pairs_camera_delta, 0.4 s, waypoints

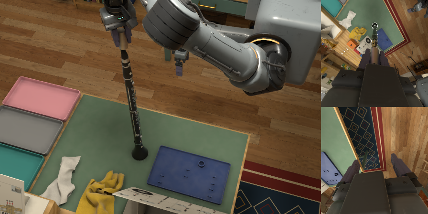R 102 -193 1839, 3 58 81, 31 -78 55, 94. L -118 -209 1228, 4 58 81, 93 -32 19, 29. Base. Camera 1592, -4 -58 -81

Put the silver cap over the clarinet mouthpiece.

R: position x=+0 y=+0 z=+0 | L: position x=-2 y=+2 z=+10 rotation rx=+0.0 ry=-0.2 rz=+0.0 grip=-29
